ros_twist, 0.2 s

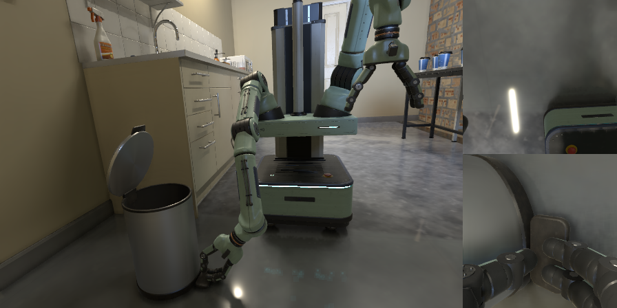R 646 -338 41, 5 -65 -76, 5 76 -65, 4, tips 0 -14 177, 15 12 179, -15 13 178. L 540 242 624, 0 0 -100, 0 -100 0, 152, tips 0 92 177, 15 -91 178, -15 -91 178. Camera 1388 -3 686, -94 -26 -24, -25 97 -7

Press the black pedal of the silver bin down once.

right_twist: {linear: {x: -0.001, y: 0.003, z: 0.039}, angular: {x: 0.00, y: 0.00, z: 0.00}}
right_gripper: {position: 0.011}
right_thumb: {thumb_x: 0.000, thumb_y: 0.000, thumb_z: 0.000}
right_index: {index_x: 0.000, index_y: 0.007, index_z: 0.000}
right_middle: {middle_x: 0.000, middle_y: 0.000, middle_z: 0.000}
left_twist: {linear: {x: 0.001, y: -0.001, z: 0.000}, angular: {x: 0.00, y: 0.00, z: 0.00}}
left_gripper: {position: 0.152}
left_thumb: {thumb_x: 0.000, thumb_y: 0.000, thumb_z: 0.000}
left_index: {index_x: 0.000, index_y: 0.000, index_z: 0.000}
left_middle: {middle_x: 0.000, middle_y: 0.000, middle_z: 0.000}
